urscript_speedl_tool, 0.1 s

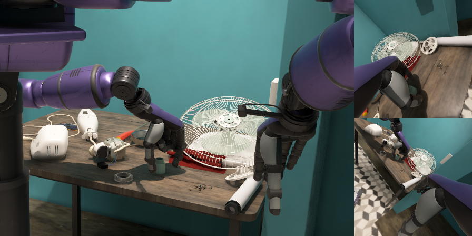R 261 494 1129, 0 100 0, 1 0 100, 168, tips 26 -19 216, 37 182 218, 7 183 219, -22 184 213, -49 181 180. L -13 609 1571, 1 100 0, -78 0 -62, 45, tips 26 -33 218, 27 -131 219, 11 -76 130, -17 -70 116, -38 -68 104. Camera 1406, 1 27 96, 100 -5 0

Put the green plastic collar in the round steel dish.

speedl(in_tool([0.000, 0.000, 0.000, 0.00, 0.00, 0.00]), a=5) # right
rq_move(0) # right
set_thumb([0.000, 0.000, 0.000]) # right
set_index([0.000, 0.000, 0.000]) # right
set_middle([0.000, 0.000, 0.000]) # right
set_ring([0.000, 0.000, 0.000]) # right
set_little([0.000, 0.000, 0.000]) # right
speedl(in_tool([-0.049, 0.007, 0.000, 0.00, 0.00, 0.00]), a=5) # left
rq_move(187) # left
set_thumb([0.000, 0.000, 0.000]) # left
set_index([0.000, 0.000, 0.000]) # left
set_middle([0.000, 0.000, 0.000]) # left
set_ring([0.000, 0.000, 0.000]) # left
set_little([0.000, 0.000, 0.000]) # left
